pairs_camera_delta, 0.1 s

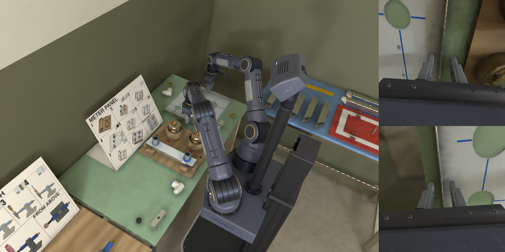R 127 -238 2052, -10 70 70, -48 58 -65, 30. L -3 -38 1833, -10 71 70, -48 58 -66, 30. Base. Camera 1296, 10 -70 -70

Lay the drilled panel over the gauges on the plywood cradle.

R: position x=-1 y=+11 z=+11 rotation rx=+0.2 ry=-0.1 rz=+0.0 | L: position x=-1 y=+11 z=+11 rotation rx=+0.1 ry=+0.0 rz=+0.1 | base forward=+0 left=+0 turn_left=+0.0
